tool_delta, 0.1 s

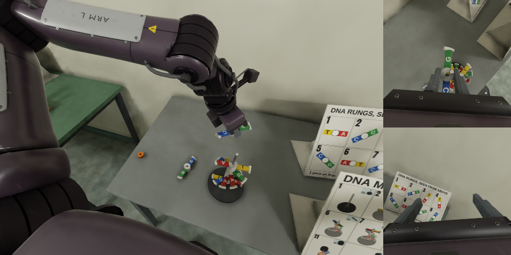R 798 164 37, 8 20 98, 90 -43 1, 110. L 125 340 310, 42 89 17, 36 0 -93, 27. Base. Head 26 47. Camera 620, 0 73 68, 100 0 0

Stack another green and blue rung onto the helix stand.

R499500500500500500500 L499503500500500500473 E500500
